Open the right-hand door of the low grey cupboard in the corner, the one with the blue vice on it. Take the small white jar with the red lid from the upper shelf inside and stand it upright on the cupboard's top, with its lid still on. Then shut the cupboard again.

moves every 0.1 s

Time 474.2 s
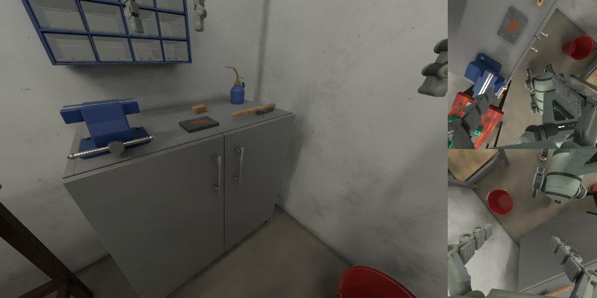C530 R580511298500600500401500517116e614469223 L472490346500600500599500483116e420468291

hold
R500498500 L500498500
R500493500e500493500 L500493500e500493500
R500487500e500486500 L500487500e499486500
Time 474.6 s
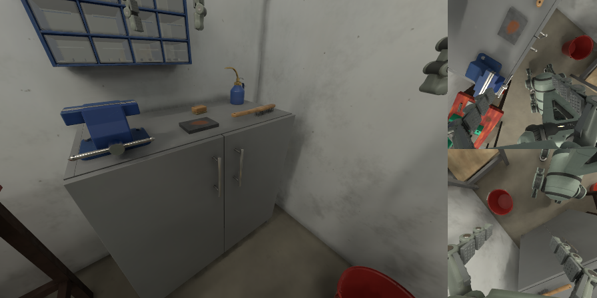C530 R580510298500600500401500517116e614470223 L472489346500600500599500483116e421468291

R500481500e500481500 L500481500e500481500
R500477500e499479500 L500477500e502479500
R500476500e499478500 L500476500e503479500
R500478500e500480500 L500478500e501480500
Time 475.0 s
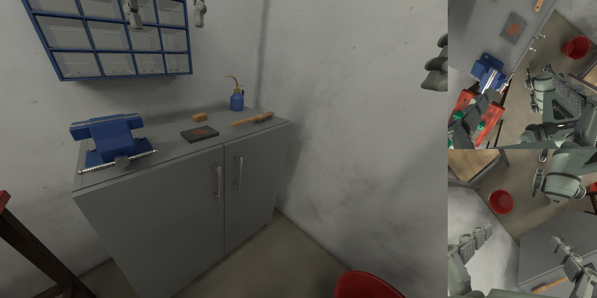C530 R580509298500600500401500517116e613470223 L472488346500600500599500483116e421468291

R500479500e500480500 L500479500e501480500
R500481500e500480500 L500481500e500480500
R500481500e500480500 L500481500e499480500
R500479500e500479500 L500479500e500480500
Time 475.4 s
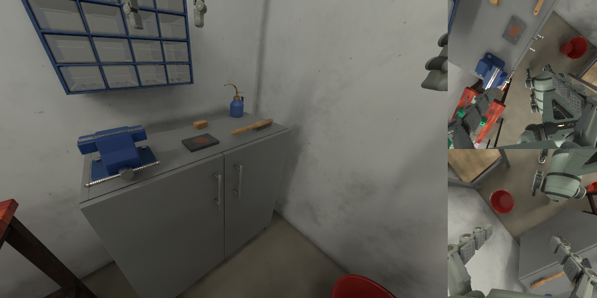C530 R580509298500600500401500517116e613470223 L472488346500600500599500483116e421468291

R500479500e500480500 L500480500e500480500
R500481500e500480500 L500481500e499480500
R500480500e500480500 L500480500e500480500
R500481500e500481500 L500480500e500481500
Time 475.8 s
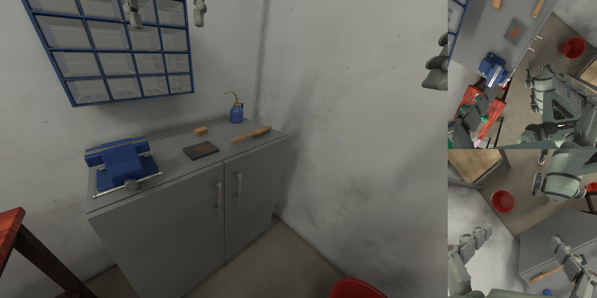C530 R580509298500600500401500517116e613470223 L472488346500600500599500483116e421468291

R500481500e500481500 L500481500e500481500
R500483500e501481500 L500483500e498481500
R500487500e502482500 L500487500e495482500
R500494500e502489500 L499493500e496489500
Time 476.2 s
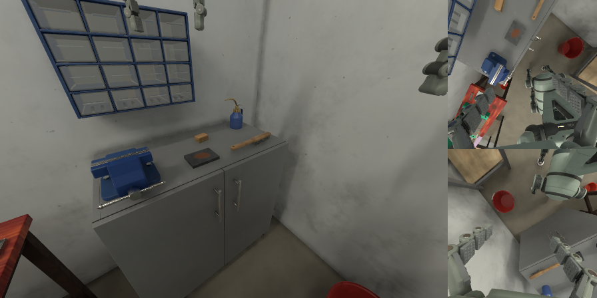C530 R580511298500600500401500517116e614470223 L472490346500600500599500483116e421468291

hold
hold
hold
L501499500
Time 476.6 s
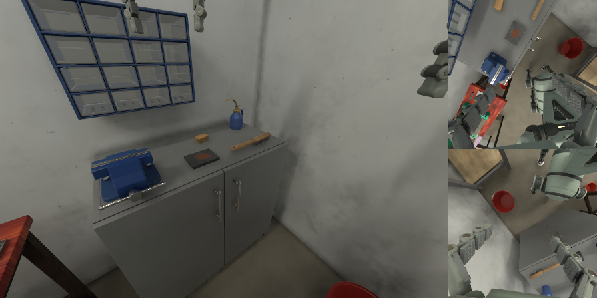C530 R580511298500600500401500517116e614470223 L472490346500600500599500483116e420468291

hold
hold
R501500501501500501500
R504500501502501502500
R507502501502501503500
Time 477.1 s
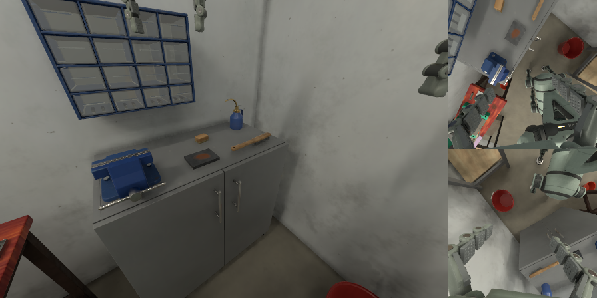C530 R581511298499600502402498518116e615471222 L472490346500600500599500483116e420468291

R508503502503501504500e506507493
R510504504504502504500e508509490
R511505504506502505500e511512489
R513506505507502507500e513516487
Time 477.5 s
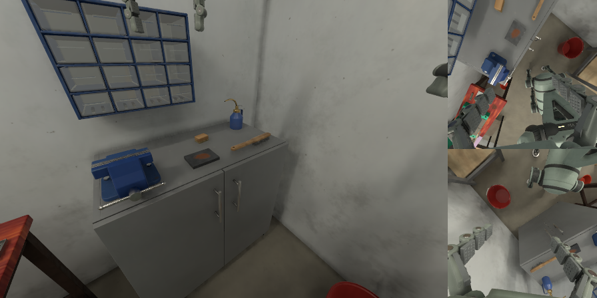C530 R585513300492599508402490520116e619475218 L472490346500600500599500483116e420468291

R515507506507502508500e515519487
R515509507508502509500e516522487 L500500500
R515511508509503510500e517526486
R515512509509503510500e517530487
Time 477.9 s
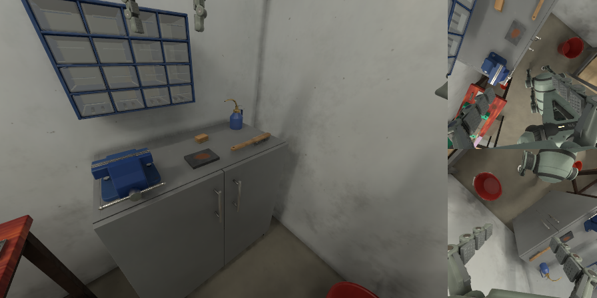C530 R592517303478595521406474521116e626485212 L472490346500600500599500483116e420468291

R514513511510502511500e517533488
R512515513511501512500e517536489
R510517515512501512500e517540491
R507518517512501513500e516543494
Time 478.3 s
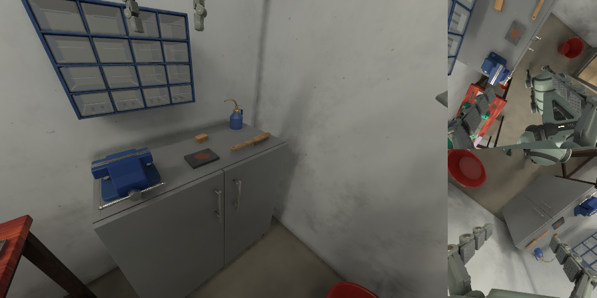C530 R597524309462585537413454517116e634501208 L472489346500600500599500483116e420468291

R502518519512501514500e514546498
R497518522513500514500e512549502
R491517524513499514500e509550506
R484516526513498514500e507552511
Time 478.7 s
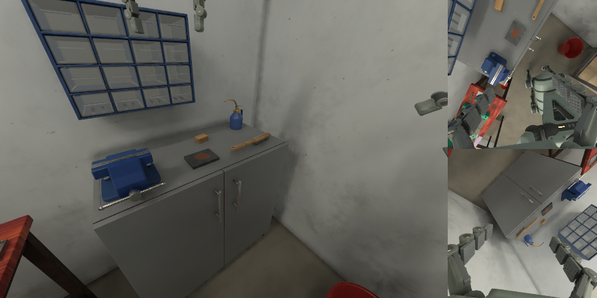C530 R596531318445566551426433505116e639522208 L472489346500600500599500483116e420468291

R477514528514497515500e505554516
R469510530514497516500
R459505531513496518500e497554529
R448500531511496521500e493547533
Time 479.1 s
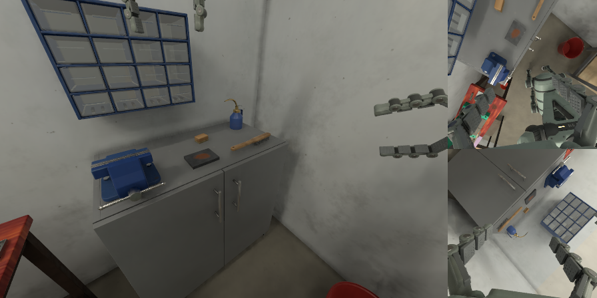C530 R582537331428538558445418486116e640547218 L472489346500600500599500483116e420468291

R440494529506496526500e490540536
R439490524499496530500e490529536
R444491519491497531500e491518531
R451494516485498530500e492509527
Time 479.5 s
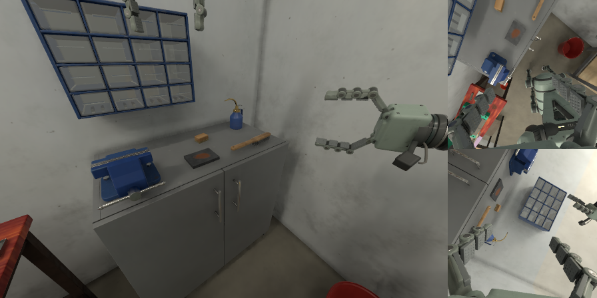C530 R555533342416505554485402486116e635560235 L472489346500600500599500483116e420467291

R458499516480498529500e493503524
R463506517476499528500e494501523
R467512518474500525500e495499523
R469518518472501522500e495496522
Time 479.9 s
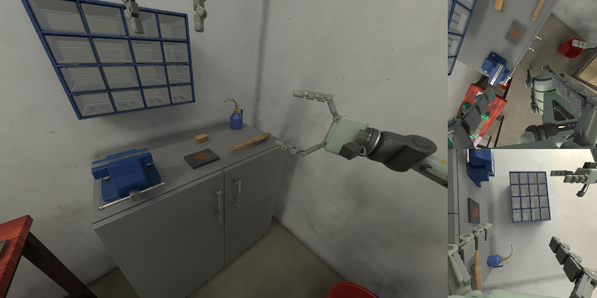C530 R538535350417487554527406520116e632561246 L472489346500600500599500483116e420468291

R471524518471502519500e494494521
R473530516471503516500e494492521
R475537514471504514500e495491520
R478543512471505511500
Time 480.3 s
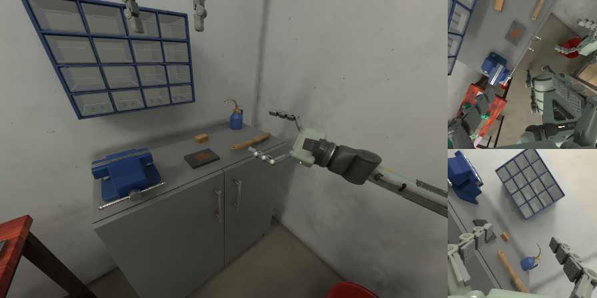C530 R525548357422491562551433554116e629559256 L472489346500600500599500483116e420468291

R482546510471506508500
R485549507472506506500
R489551503474507503500
R493551500475508501500
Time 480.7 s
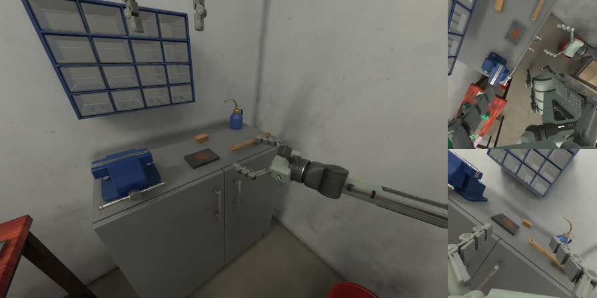C530 R517570361428511569562466571116e626555264 L472489346500600500599500483116e420468291

R497549497477508500500
R500548495479508498500
R504546494480508497500
R507542492482508496500
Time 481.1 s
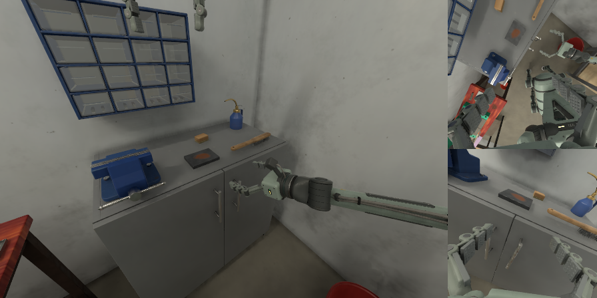C530 R517591359437535569571488570116e624549270 L472489346500600500599500483116e420468291

R509538492485508495500
R509533491487507496500e495489509
R510529492488506496500e495488509
R510524493490506496500e497490507
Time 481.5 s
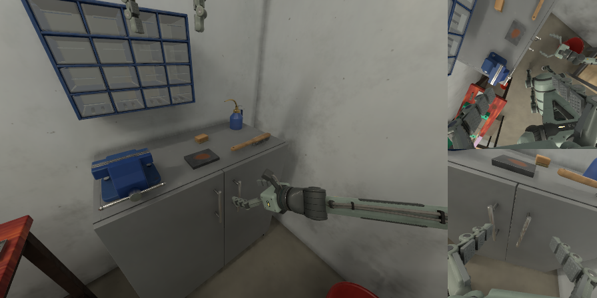C530 R521607355448553567578498563116e622546273 L472490346500600500599500483116e420468291

R509520493492505496500e497493506
R507514495495503497500e498493504
R505510496496502498500
R503505498498502499500
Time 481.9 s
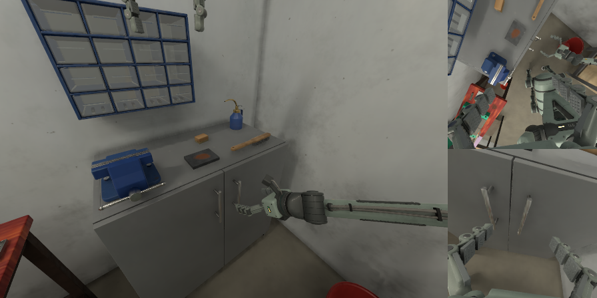C530 R525614353454561565581500558116e621543275 L472490346500600500599500483116e420468291

hold
hold
hold
R496504507500500499460
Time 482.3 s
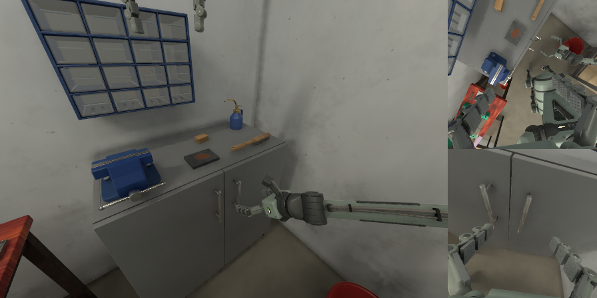C530 R525615352455561565582500557116e621543275 L472490346500600500599500483116e420468291

R490509514500500499460
R485514520500500500460
R484516523500500500460
R485515521500500500460
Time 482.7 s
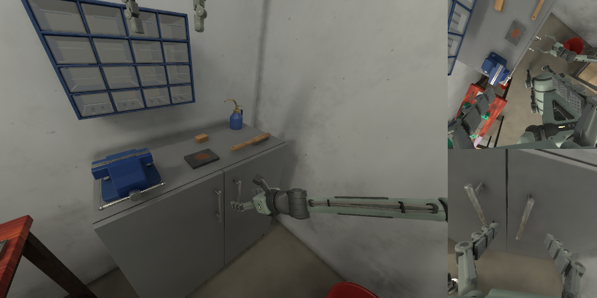C530 R519620361455562564582500558092e614547283 L472490346500600500599500483116e420468291

R488511517500500500460
R492508512500500500460
R495505507500500500460
R498503503500500500460
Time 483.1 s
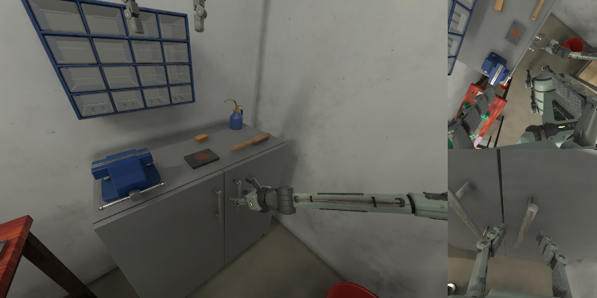C530 R515624367455562564582500558061e608549287 L472490346500600500599500483116e420468291

R499500500500500500460
R500500500500500500460
R500500500500500500467
R500500500
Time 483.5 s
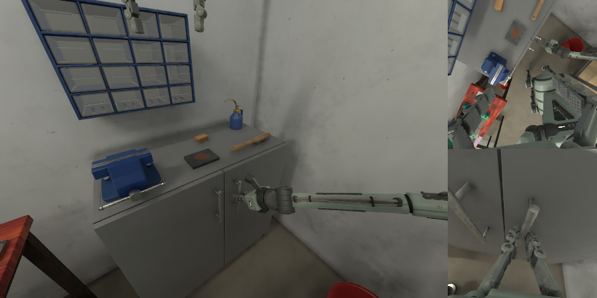C530 R515624367455562564581500558011e608549287 L472490346500600500599500483116e420468291

hold
hold
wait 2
R505500497500499500500
R509500492500497500500
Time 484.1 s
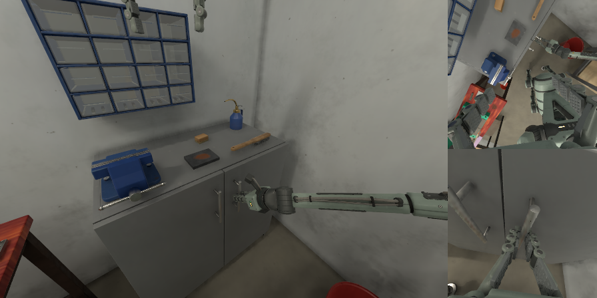C530 R515624366454562563581500559011e609549287 L472490346500600500599500483116e420468291

R516500485500494500500
R523500479500491500500
R532500474500489500500
R539500471500487499500
